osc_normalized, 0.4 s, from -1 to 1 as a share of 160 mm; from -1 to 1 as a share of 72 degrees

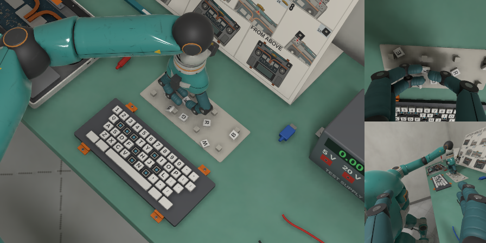R 347 -253 204, 3 99 -10, 95 -6 -31, 126, tips 0 -75 146, 12 74 147, -12 74 147. L 581 178 11, 0 0 -100, -2 -100 0, 7, tips 0 13 130, 12 -13 131, -12 -8 129. Base. Camera 72 -194 1083, 39 28 -88, 66 -75 5

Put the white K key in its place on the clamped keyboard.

[0.000, 0.000, 0.000, 0.000, 0.000, 0.000, -1.00, 0.000, 0.000, 0.000, 0.000, 0.000, 0.000, 0.000, 0.000, 0.000, -0.003, -0.001, -0.021, 0.000, 0.000, 0.000, 0.94, 0.000, 0.014, 0.007, 0.000, -0.029, 0.013, 0.000, 0.000, 0.000, 0.000, 0.000, 0.000]
